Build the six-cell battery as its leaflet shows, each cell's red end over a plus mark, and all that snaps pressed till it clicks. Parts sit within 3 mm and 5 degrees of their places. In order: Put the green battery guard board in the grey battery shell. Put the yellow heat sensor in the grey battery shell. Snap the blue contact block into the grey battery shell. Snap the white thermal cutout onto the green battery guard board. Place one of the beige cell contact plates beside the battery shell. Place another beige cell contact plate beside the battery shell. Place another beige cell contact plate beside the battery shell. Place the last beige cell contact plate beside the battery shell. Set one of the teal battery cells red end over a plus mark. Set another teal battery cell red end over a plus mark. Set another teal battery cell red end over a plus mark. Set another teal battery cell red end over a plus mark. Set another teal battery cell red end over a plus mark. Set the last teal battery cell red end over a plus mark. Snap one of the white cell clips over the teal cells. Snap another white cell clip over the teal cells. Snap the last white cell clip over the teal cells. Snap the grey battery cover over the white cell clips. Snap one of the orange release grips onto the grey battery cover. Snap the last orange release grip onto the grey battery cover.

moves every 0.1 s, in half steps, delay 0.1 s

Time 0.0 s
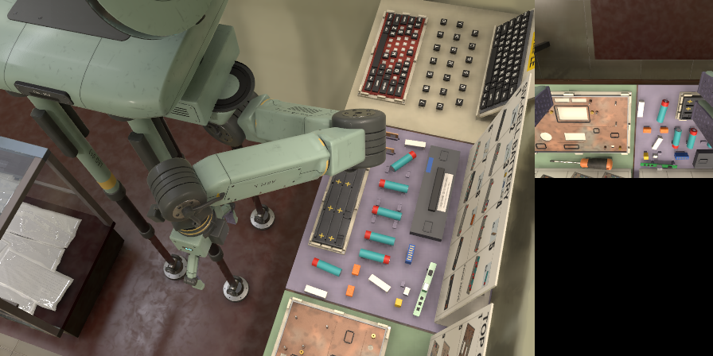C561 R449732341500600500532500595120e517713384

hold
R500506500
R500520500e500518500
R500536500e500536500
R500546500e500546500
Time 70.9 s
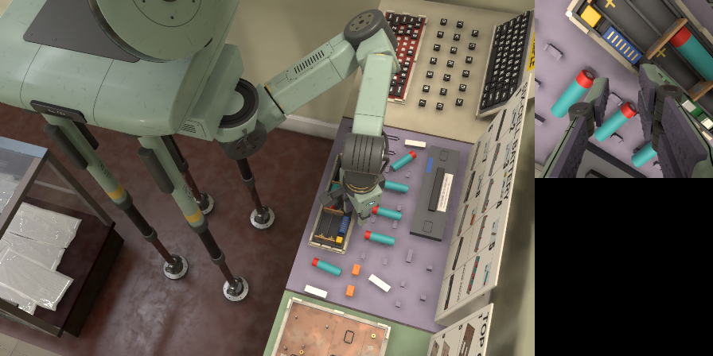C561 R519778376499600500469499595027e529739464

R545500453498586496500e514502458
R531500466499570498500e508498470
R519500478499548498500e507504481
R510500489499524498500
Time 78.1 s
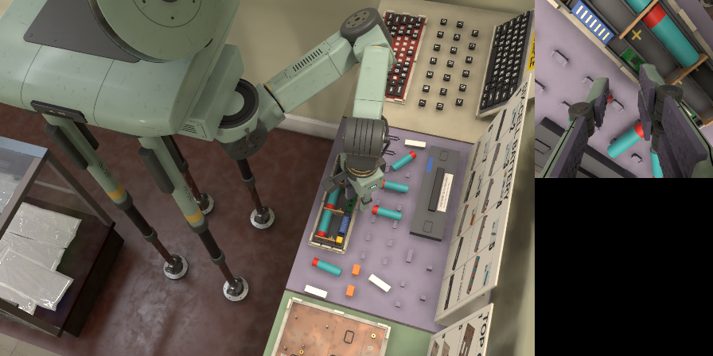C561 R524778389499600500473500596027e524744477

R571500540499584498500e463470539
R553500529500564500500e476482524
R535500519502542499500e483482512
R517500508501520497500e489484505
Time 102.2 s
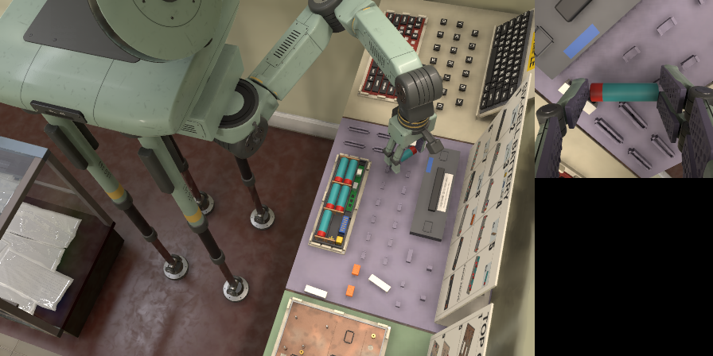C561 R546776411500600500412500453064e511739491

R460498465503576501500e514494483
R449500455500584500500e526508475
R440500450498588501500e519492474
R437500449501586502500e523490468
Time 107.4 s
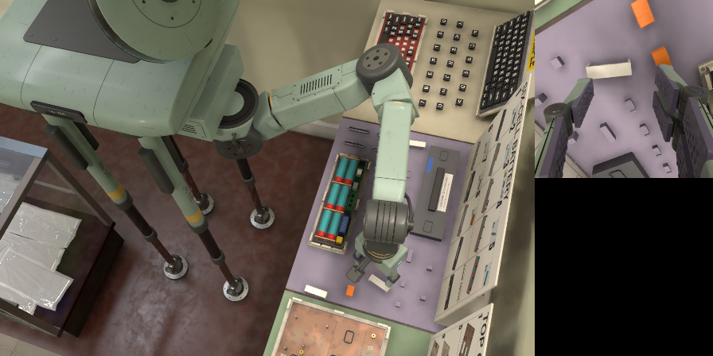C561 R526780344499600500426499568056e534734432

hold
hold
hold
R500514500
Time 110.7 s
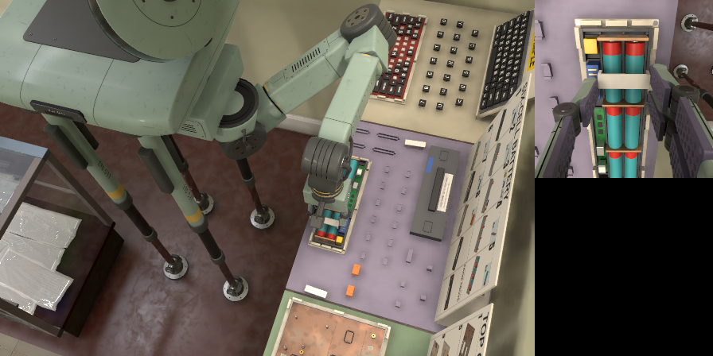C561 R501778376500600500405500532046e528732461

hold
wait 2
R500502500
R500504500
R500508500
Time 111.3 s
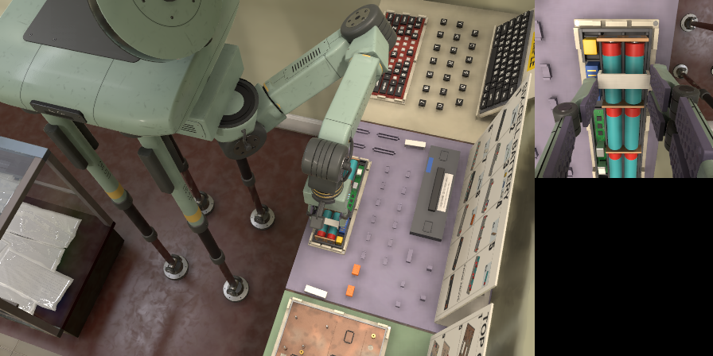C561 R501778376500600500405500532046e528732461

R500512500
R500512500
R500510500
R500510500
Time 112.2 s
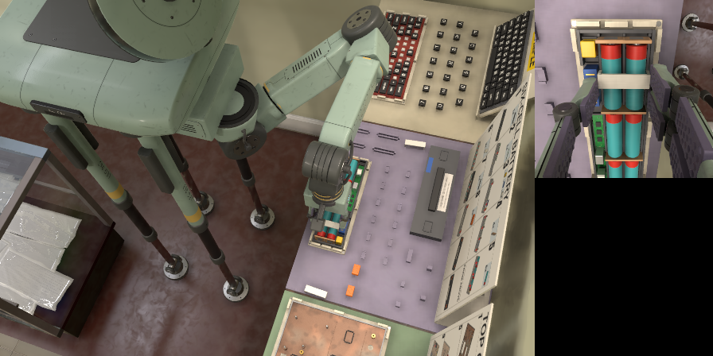C561 R502781376500600500405500532046e528733461

R500500500500498500506
hold
hold
R500494500
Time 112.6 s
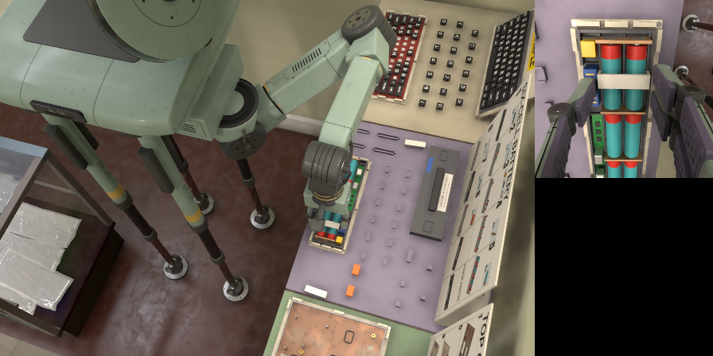C561 R501781376500600500405500531052e528733461

R500482500
R498478490500502500500
R491488471
R484498441500502500504e516490433
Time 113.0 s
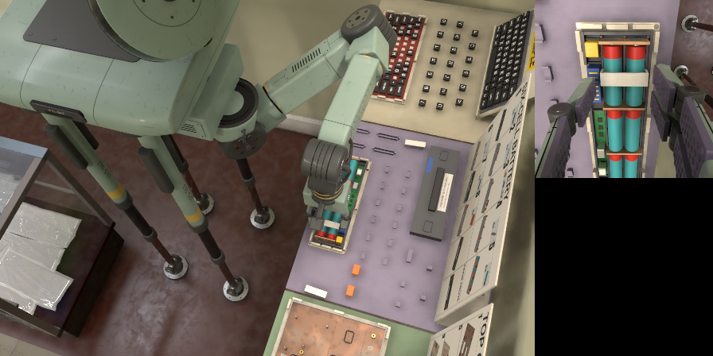C561 R501778373500600500405500532052e528731458

R477500407500504500500e528504388
R472502385500506500500e522500365
R469508378500506500500e513506360
R473510398e510522381
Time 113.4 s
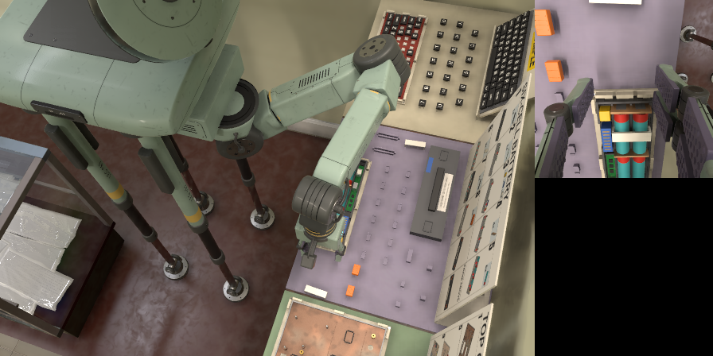C561 R496778353500600501406500535056e532730438

R481514425498502501500e504522417
R491510460497502499500e500510461
R495504485e499502487
hold
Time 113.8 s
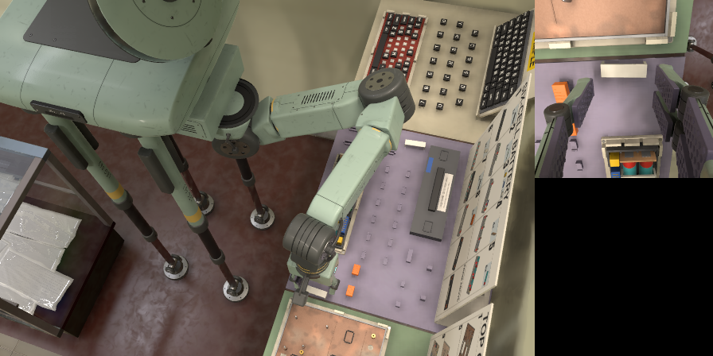C561 R493780340500600501407500537056e533733419

hold
hold
R500506500
R499514498
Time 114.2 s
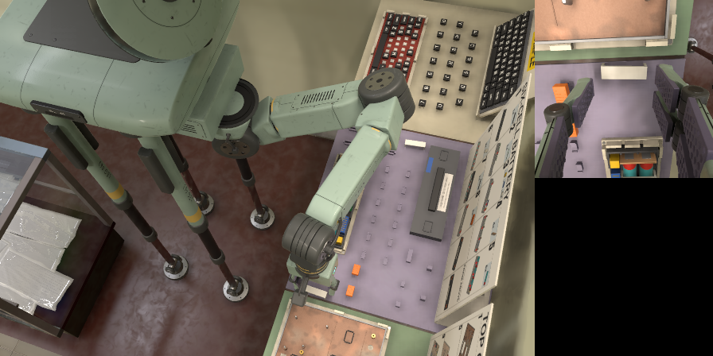C561 R493781339500600500407500537056e533734419

R499520498
R500522500
R500518500
R500510500
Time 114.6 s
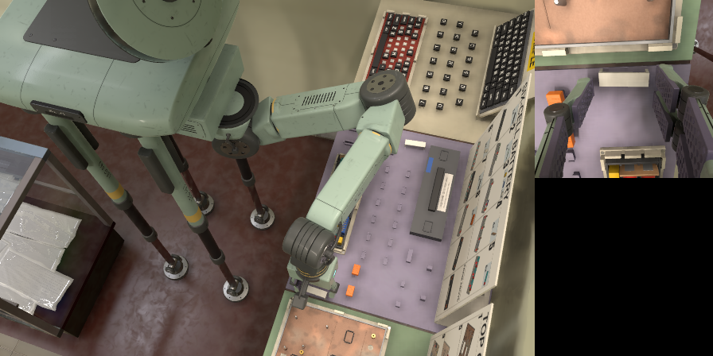C561 R493785339500600500407500537056e534735419

R500504500
hold
hold
R500500500500500500482
hold
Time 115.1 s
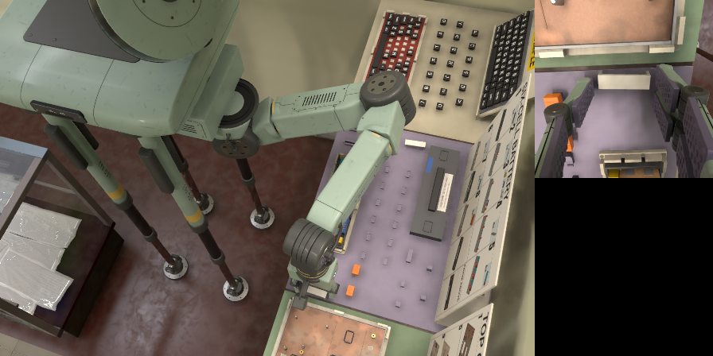C561 R493786339500600500407500537055e534736419

hold
hold
hold
hold
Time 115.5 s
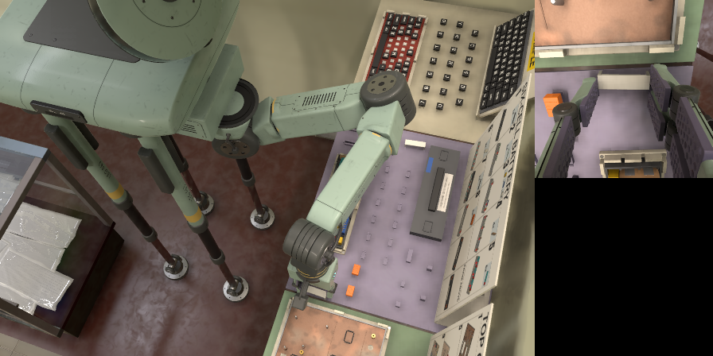C561 R493786339500600500407500537046e534736419

R500488500
R500466500
R503454507
R506458523
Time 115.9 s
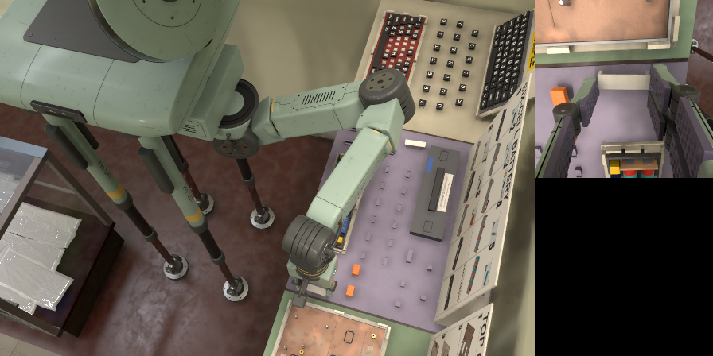C561 R493779340500600500407500537046e533733419

R515472548
R525488579
R531498602501498502500
R534500614
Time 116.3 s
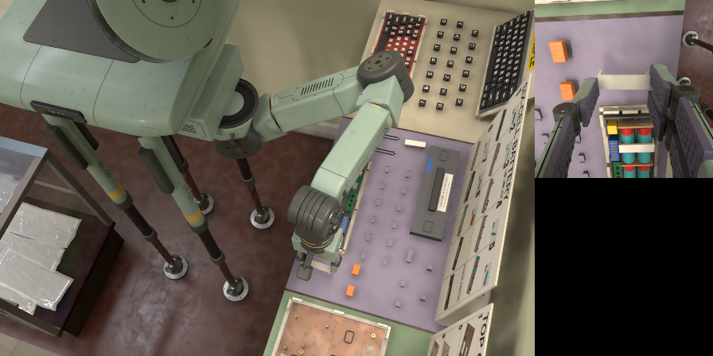C561 R497776356500600499407501536046e534734436

R536500618503496501500
R535500616e474514631
R535502616502496499500e454504640
R533500617e438502638
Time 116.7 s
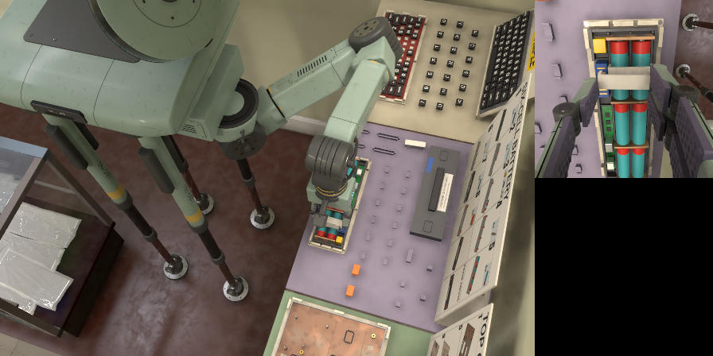C561 R505776381500600499406501534046e529739466

R535500616503498501500e424502636
R535500610503498501500e416504620
R528502591e418498595
R517506562e439496559
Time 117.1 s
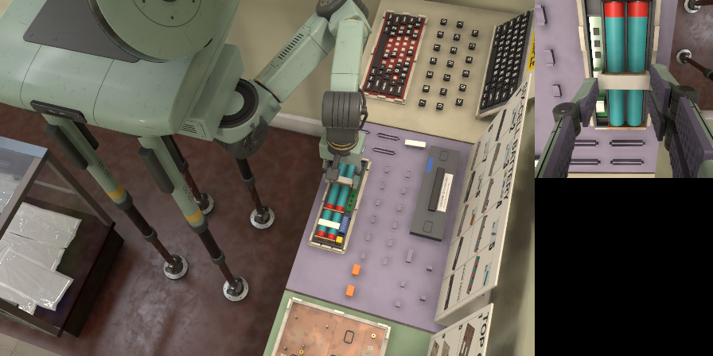C561 R511776403500600499405501533046e515740487

R510508533
R505510511
R501508502
hold
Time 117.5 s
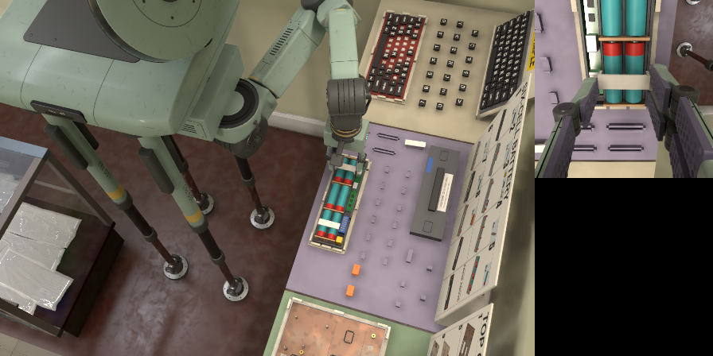C561 R513778409500600500406500533046e507741496

R500500500
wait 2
R500500500500498500500
R500502500
R500506500
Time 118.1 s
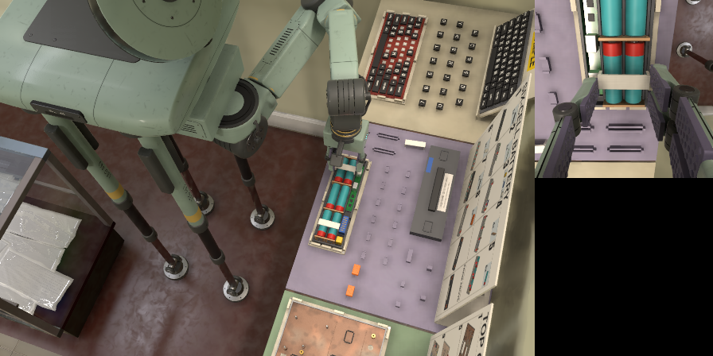C561 R513778409500600500405500532046e507741496

R500508500
R500510500
R500512500
R500512500
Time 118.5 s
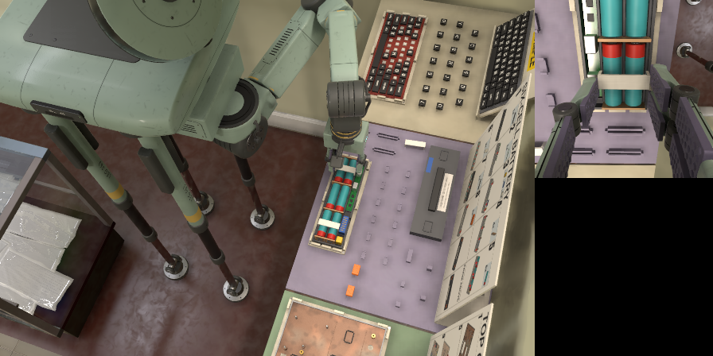C561 R513780409500600500405500532046e507742496

R500512500
hold
R500502500
R500500500
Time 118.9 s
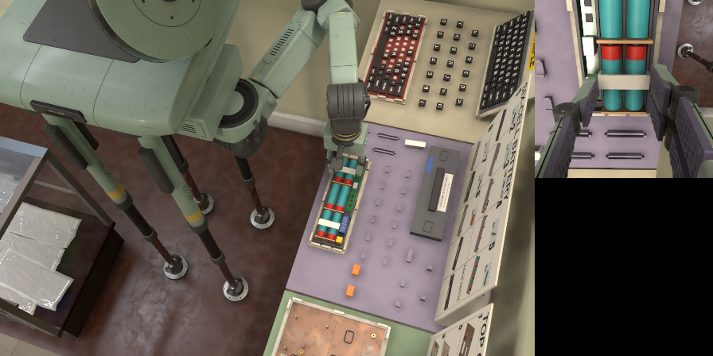C561 R513781409500600500405501532046e507742496

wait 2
R500500500501500502514
R500500500501500502506
R500500500500500500500
hold
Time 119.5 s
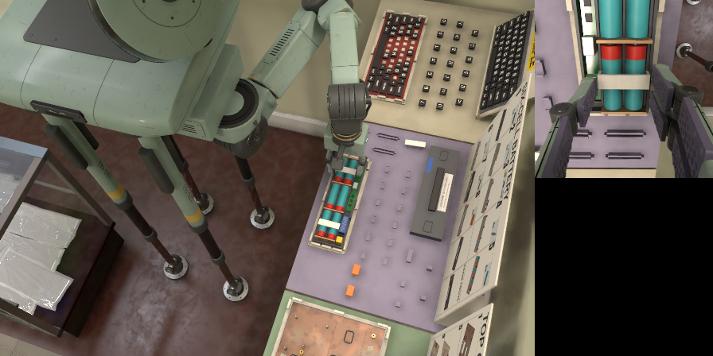C561 R513781409500600500405500532052e507742496

R500494500
R499482498
R508480503e489482501
R522490510500498500500e476474509
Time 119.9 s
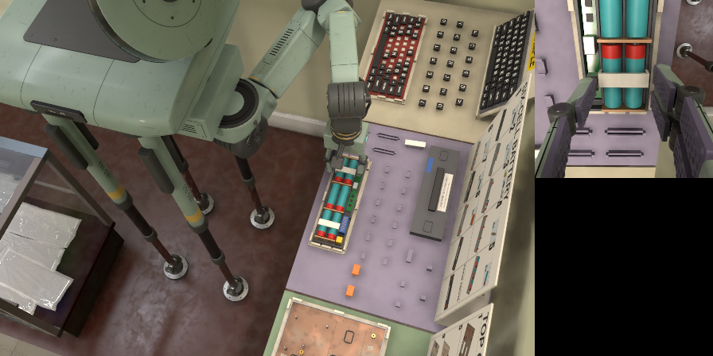C561 R513778409500600500405500532052e506740496

R547496520500496500504e474484514
R576500531e487508515
R598500541500496500500e491512513
R609500547500494500500e483490510
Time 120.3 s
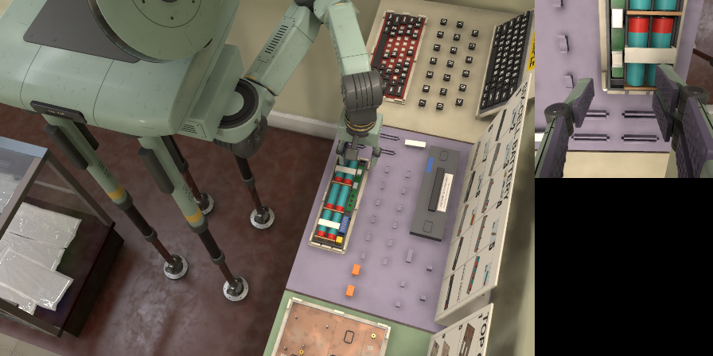C561 R525778414500600500405500530056e503740499

R612502548501494497500e489490505
R607508546501494497500
R586512535
R560512525501498497500
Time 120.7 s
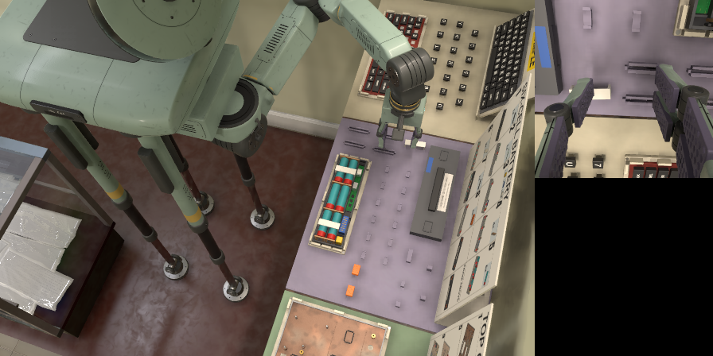C561 R549779425499600500403499526056e503740499

R531508515501498497500
R513504505
hold
hold
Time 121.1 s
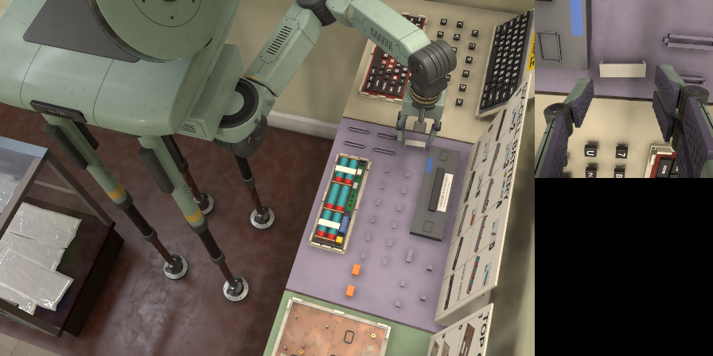C561 R555780427499600500403499525056e504741499

hold
R500514500
R500528500
R500528500
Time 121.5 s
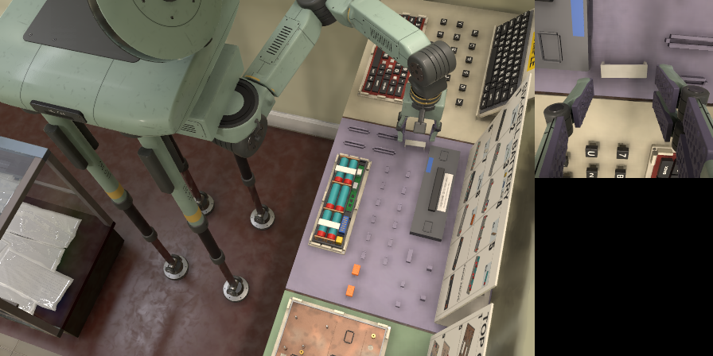C561 R555782427500600500403500525056e504743499

R500518500
hold
hold
hold
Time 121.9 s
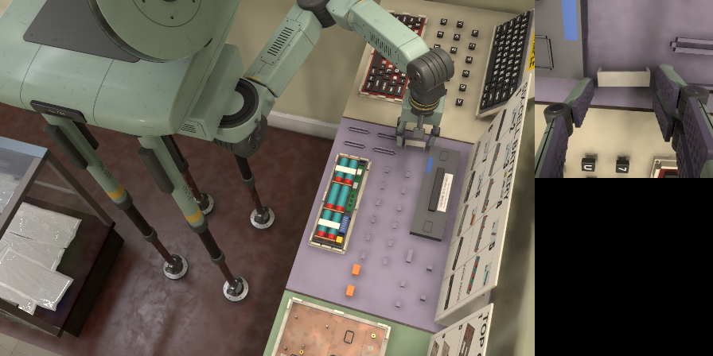C561 R555786427500600500403500525056e504744499

R500500500500500500481
hold
hold
hold
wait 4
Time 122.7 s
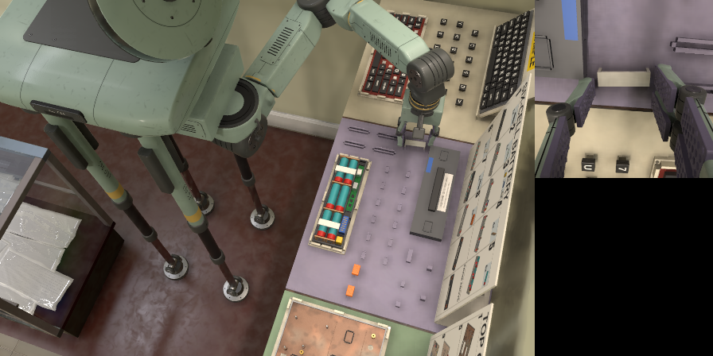C561 R555786427500600500403500525047e504744499

hold
hold
R500490500
R500472500
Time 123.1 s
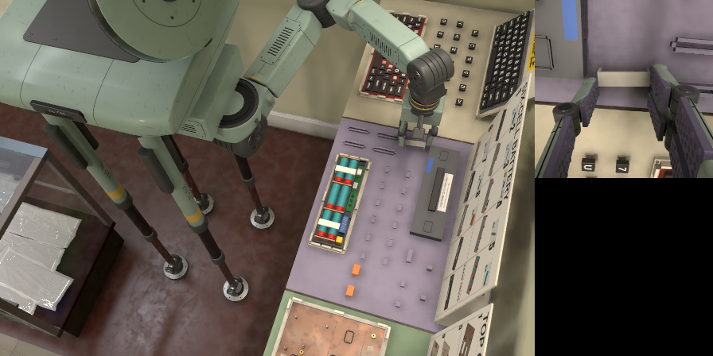C561 R555785427500600500403500525046e504743499

R493460494
R483456486
R461464472500502500500
R433484454
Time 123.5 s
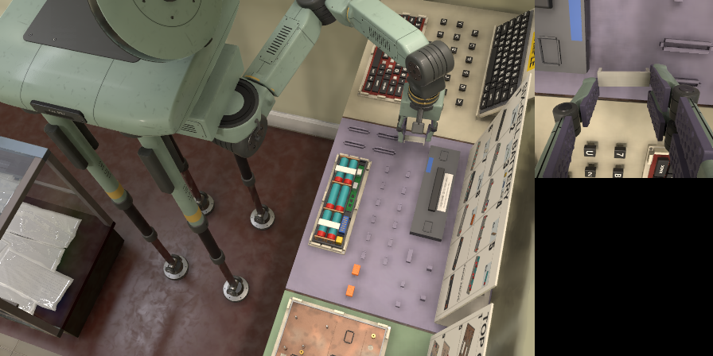C561 R553778426500600500403500525046e504740498

R413498439500504500500
R406500433500506500500
R402500430499506503500
R400500431499504503500
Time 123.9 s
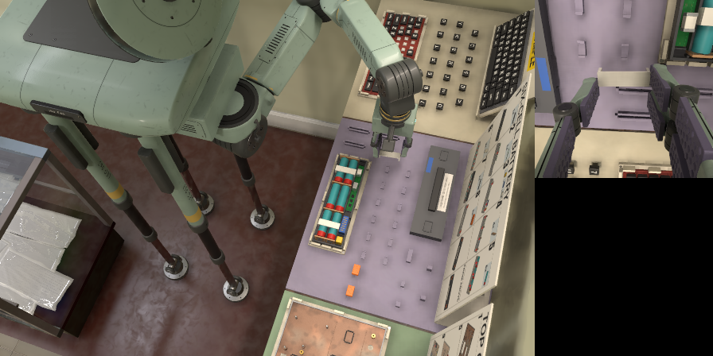C561 R533776411501600501404501528046e505733494

R405502431499504503500
R407502435499504503500e538488454
R423502447499504503500e539498456
R448506464e531504466
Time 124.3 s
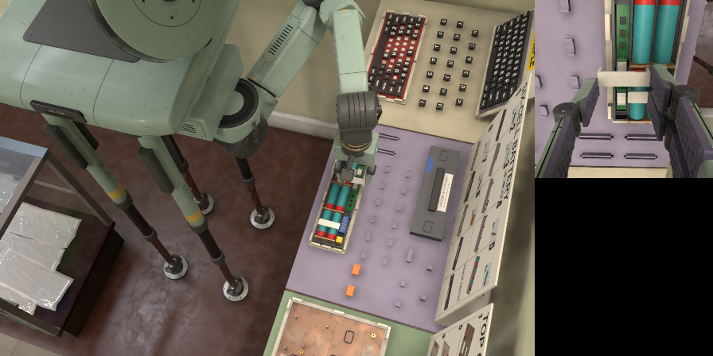C561 R513776397501600501405500531046e511729484

R470508478e528516480
R489510490498500501500e524524489
Re515520495
R500502500
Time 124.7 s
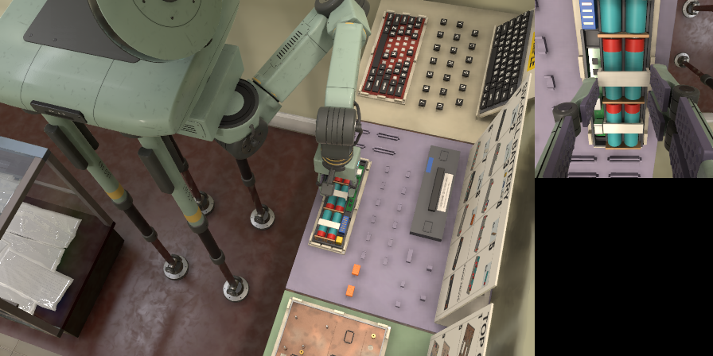C561 R507778393500600500405500532046e516732481

hold
hold
R500502500
hold
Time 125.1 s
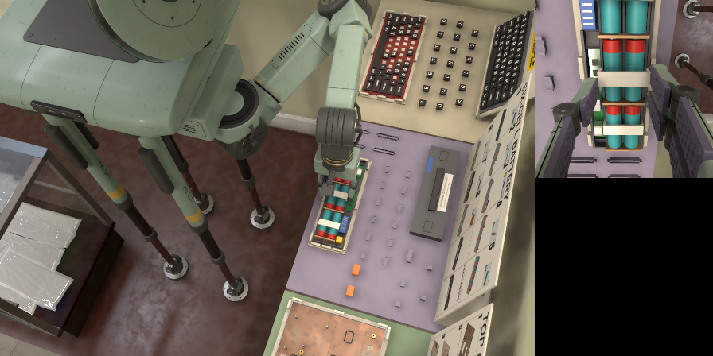C561 R507778393500600500405500532046e516733481

R500506500
R500508500
R500510500
R500512500
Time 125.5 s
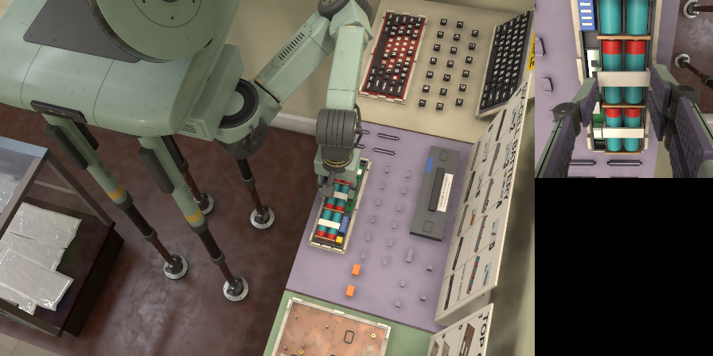C561 R507779393500600500405500532046e517733481

R500512500
R500510500
R500508500
R500504500
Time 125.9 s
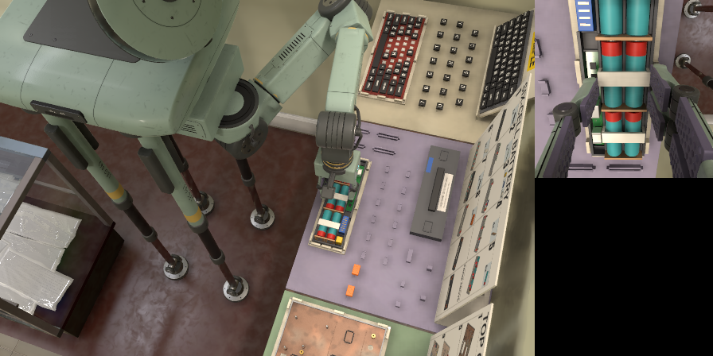C561 R507781393500600500405500532046e517734482

R500502500
hold
hold
R500502500500500500515
R500502500500500500506
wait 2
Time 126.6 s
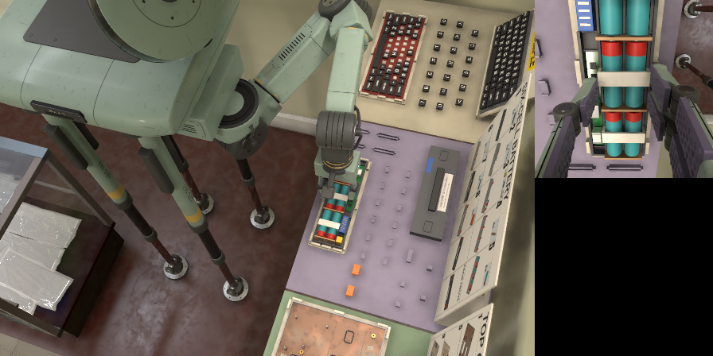C561 R507781393500600500405500532046e517734482

hold
hold
hold
hold
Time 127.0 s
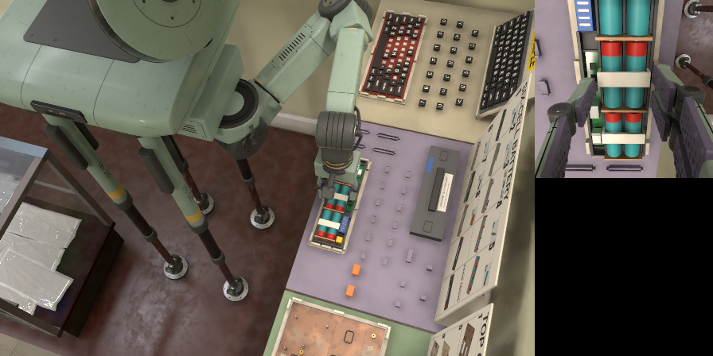C561 R507781393500600500405500532052e517734482

R500494500
R500482500
R506476499
R520484500
R539494500500500500472
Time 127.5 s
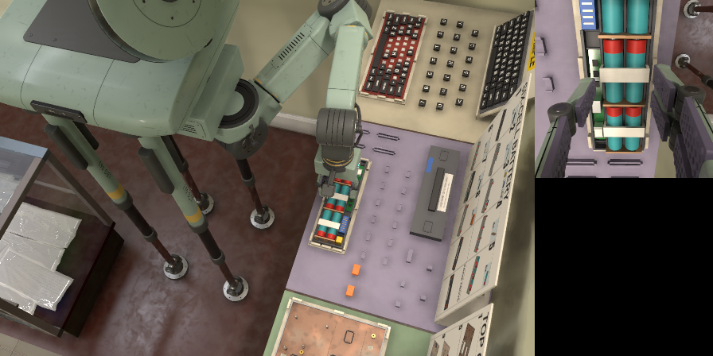C561 R508777393500600500405500532052e517733481

R567500498
R591500498
R607500499
R616500500
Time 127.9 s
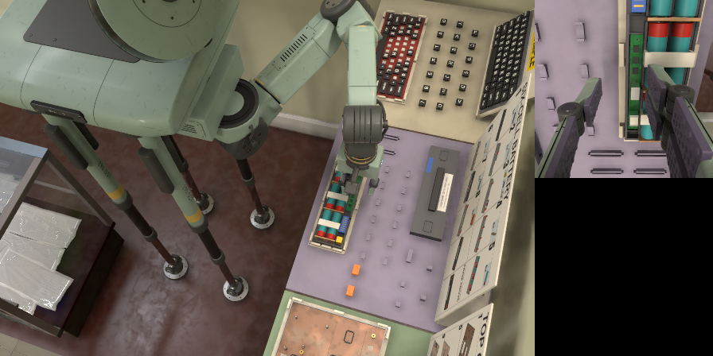C561 R525777393500600500405500532033e519737480

R616500498
R611500498
R607500499
R590500499
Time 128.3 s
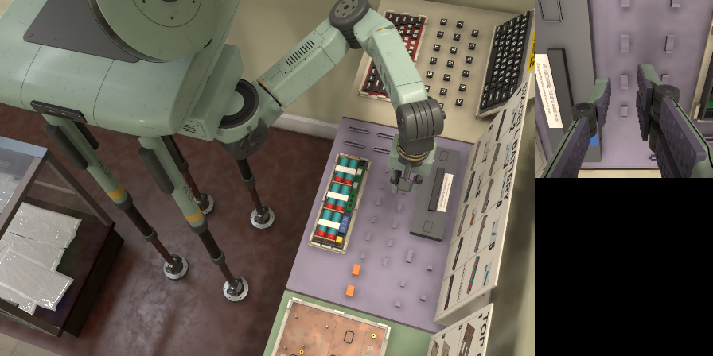C561 R550777393499600500405499532024e524740475

R564500500
R535500499
R515500500
hold
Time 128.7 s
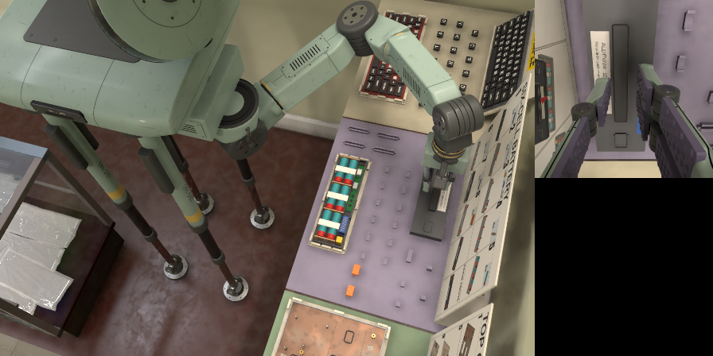C561 R561777393499600500405500532024e526741472

hold
R500516500
R500530500
R500530500
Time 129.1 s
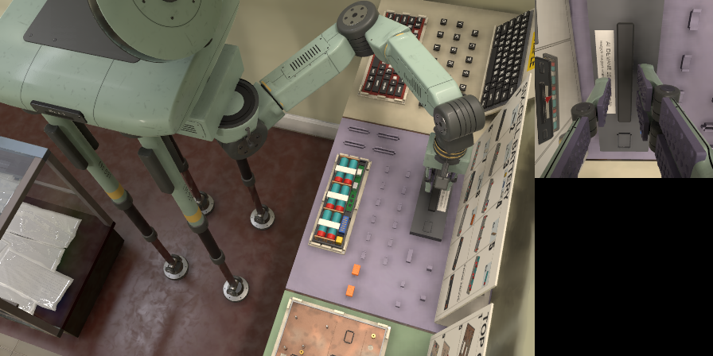C561 R562780393500600500405500532024e526742473

R500520500
hold
R498502501
hold
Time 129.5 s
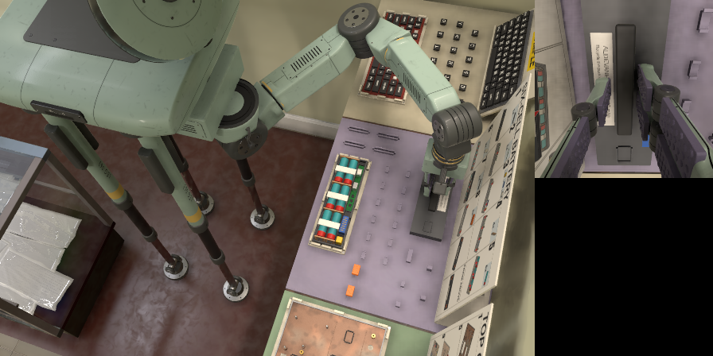C561 R562783393500600500405500532024e526743474

R500500500
R502500499500502500484
hold
hold
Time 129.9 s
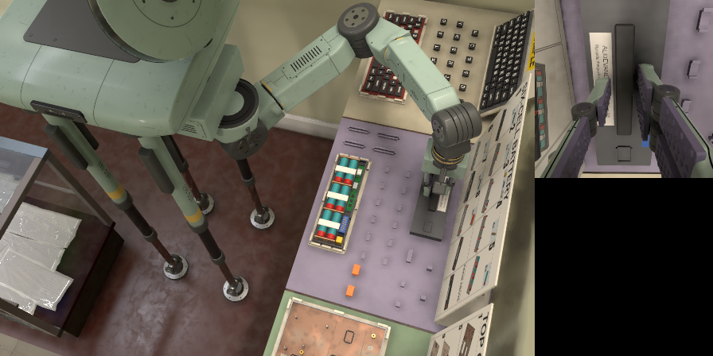C561 R562783393500600500405500533020e526744474

hold
hold
hold
R500498500
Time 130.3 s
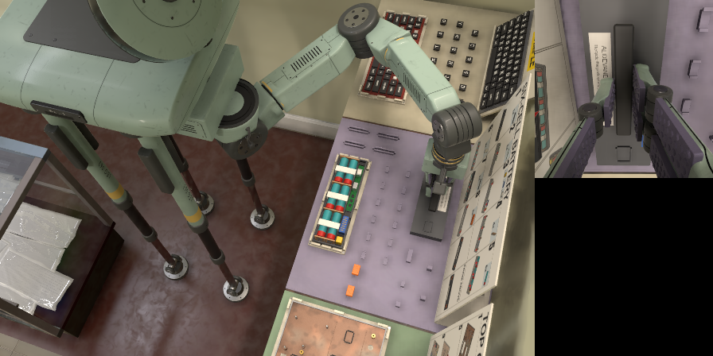C561 R562783393500600500405500533015e526744474

R500490500
R497480499500498500500
R487466500500496500500
R471458500500490500500
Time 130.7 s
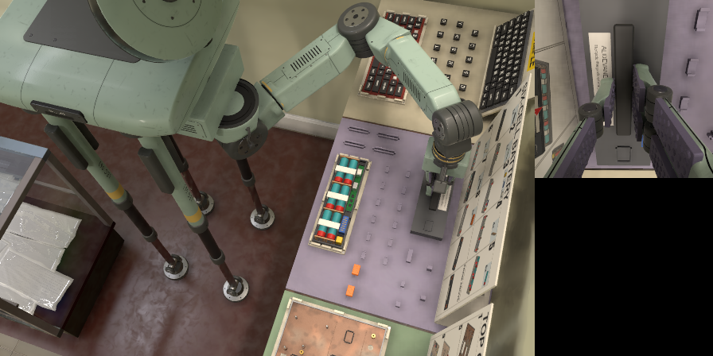C561 R561780393500600500405500532015e526741473

R455462498500470500500
R444474497501448502500
R437488498501428502500
R437496498500416500500
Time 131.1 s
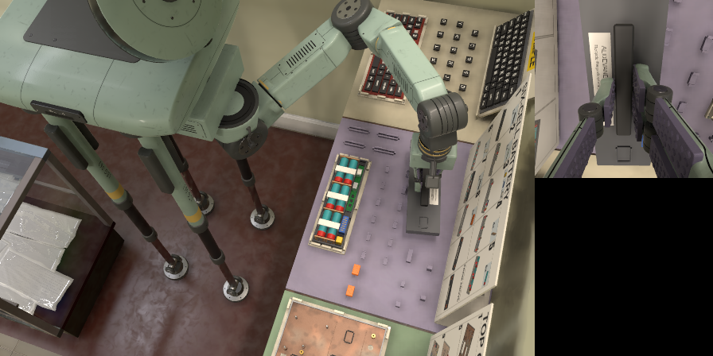C561 R552773392501600500401501510015e523736475

R436500499498408501500e474472516
R437500498499410503500e482486515
R437500498499408503500e490494511
R437500498500408500500e493498508
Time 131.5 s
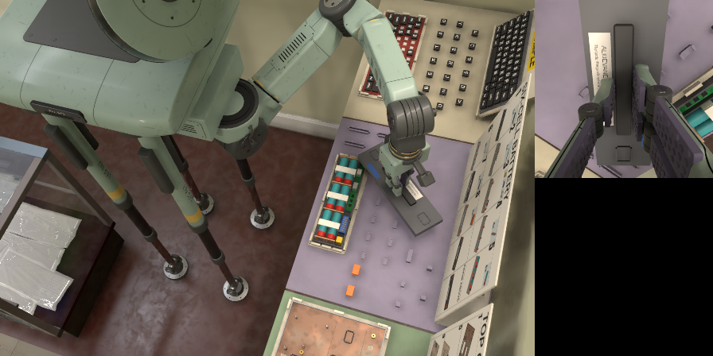C561 R538773392500600500416500446015e517729478

R437500498500408500500e496502506
R437500498499408503500e498502505
R437500498499408503500e501502502
R436500499501408502500e503504501
